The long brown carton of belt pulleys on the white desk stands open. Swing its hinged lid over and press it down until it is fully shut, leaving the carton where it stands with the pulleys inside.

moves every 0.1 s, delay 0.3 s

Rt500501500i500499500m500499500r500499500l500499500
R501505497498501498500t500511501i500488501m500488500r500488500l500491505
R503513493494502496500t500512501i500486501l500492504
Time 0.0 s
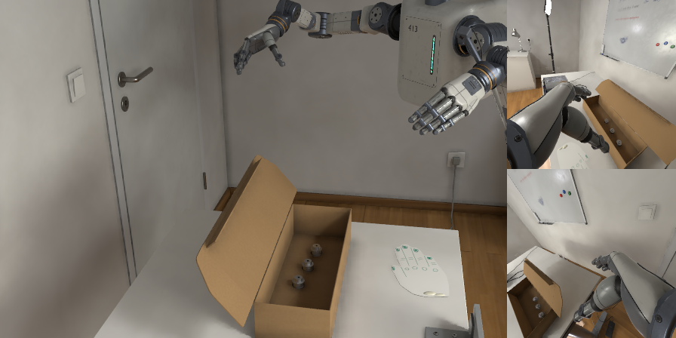C524 R500614677508564423400501491096t515488623i521606624m504606625r487607622l472604602e552608772 L584616568428567516538520590096t515512623i521394624m504394625r487393622l472396602e657647603

R505523489489502493500t500514501i500487500m500488500r500489500
R507529486486503491500t500513500i500488500m500488500r500488500l501489503
R508533484485504490500t500512500i500488500m500488500r500488500l500487502
R508534484484504490500t500512500i500488500m500488500r500488500l500488501
R508534485484504490500t500509500i500495500m500490500r500490500l500492499
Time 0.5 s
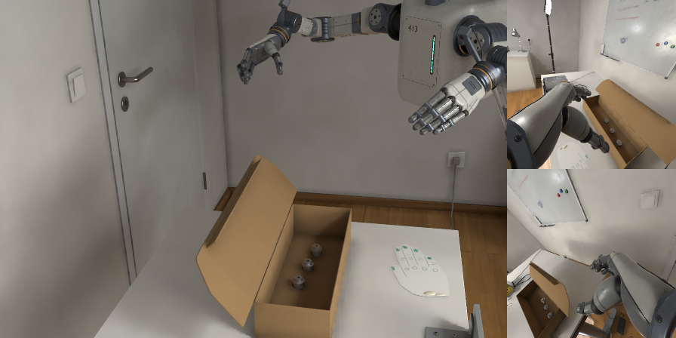C524 R502622672510551415401509494069t515505625i521588625m504590625r488591622l473591608e554614772 L584616568428567516538520590096t515512623i521394624m504394625r487393622l472396602e657647603

R509535485485504490500t500503500i500496500m500495500r500495500l500499499
R509535484485504490500t500502500m500496500r500496500l500499500
R509534485484504490500t500502500i500498500m500499500
R509534484484504490500t501512498i500494499m500496499
R509535483484504490500t500504500i500497500m500498500
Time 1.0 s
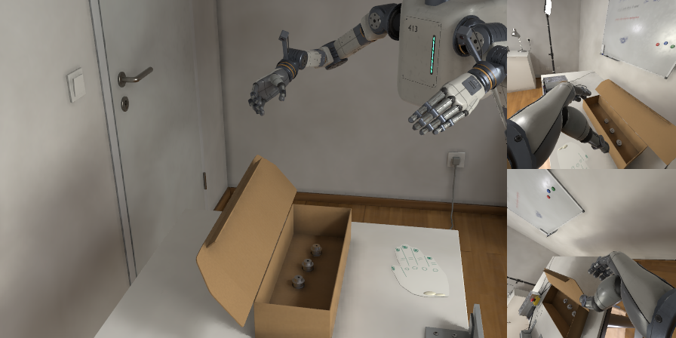C524 R507640663510522403404526496045t515516624i521576625m504577625r488577622l473579609e564636765 L584616568428567516538520590096t515512623i521394624m504394625r487393622l472396602e657647603

R508534483485504490500t500499500i500501500m500500501
R508534482485503490500m500501501
R507533480485503490500m500501500
R505531478485504490500
R504526478486504490500t500499500
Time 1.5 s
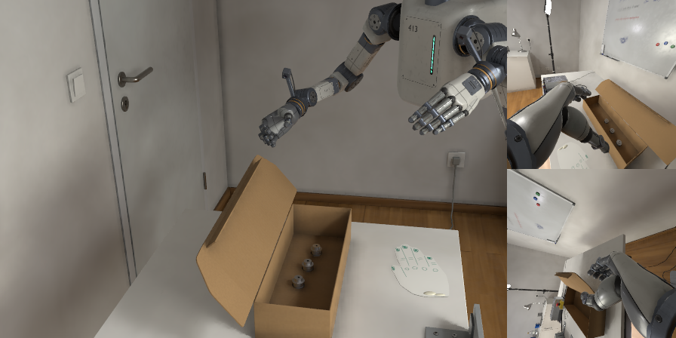C524 R511657654505491401410542492040t515520624i521575625m504575626r488576622l473578610e572648756 L584616568428567516538520590096t515512623i521394624m504394625r487393622l472396602e657647603

R502521479488504492500
R499514480492503494500
R497506481496501497500
R497502487
R498500495
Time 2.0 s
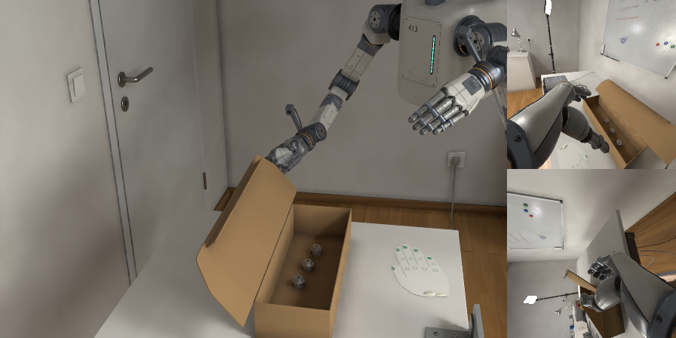C524 R513669642495467406416552486042t515518624i521575625m504575626r488576622l473578610e568652744 L584616568428567516538520590096t515512623i521394624m504394625r487393622l472396602e657647603

hold
R500500500
hold
R497500493
R492500482
R489499472500500499500
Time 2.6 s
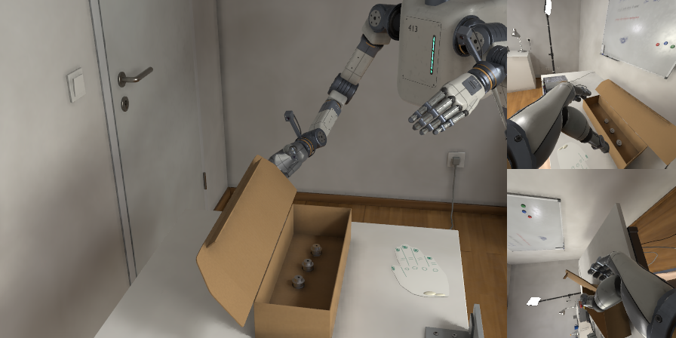C524 R512670639494466406416553486042t515518624i521575625m504575626r488576622l473578610e567653741 L584616568428567516538520590096t515512623i521394624m504394625r487393622l472396602e657647603

R488497467
R490496470
R492497477
R495499487
R497499495
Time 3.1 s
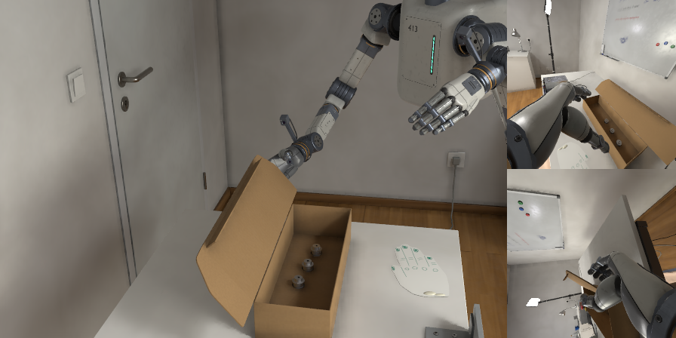C524 R507669626494466406417554485042t515518624i521575625m504575625r488576622l473578610e562653727 L584616568428567516538520590096t515512623i521394624m504394625r487393622l472396602e657647603

hold
hold
Rt500501500i500499500m500498500r500498500 Lt500499500i500501500m500501500r500501500l500501500
R501500500t500505500i500496500m500495500r500495500l500497500 Lt500489501i500512501m500512500r500512500l500509505
Rm500495500r500495500 Lt500488501i500514501r500512500l500508504
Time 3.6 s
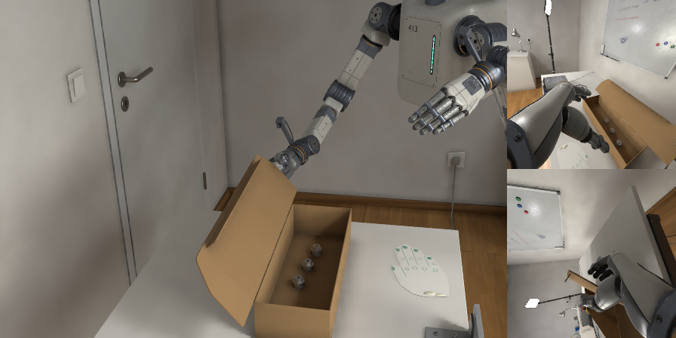C524 R505668621494466406417554486042t515518624i521575625m504575625r488576622l473578610e561653724 L584616568428567516538520590096t515512623i521394624m504394625r487393622l472396602e657647603

R502499500500501502500t500504500i500496500m500495500r500495500l500497500 Lt500486501i500513500m500512500r500512500
R502498500501501503500t500504500i500496500m500495500r500495500l500497500 Lt500487500i500512500m500512500r500512500l501511503
R503497499502500505500i500496500m500495500r500495500l500496500 Lt500488500i500512500m500512500r500512500l500513502
R505496499502500509500t500504500i500496500m500494500r500494500l500496500 Lt500488500i500512500m500512500r500512500l500512501
R508494498503500513500t500504500i500496500m500494500r500494500l500496500 Lt500489500i500512500m500512500r500512500l500508499
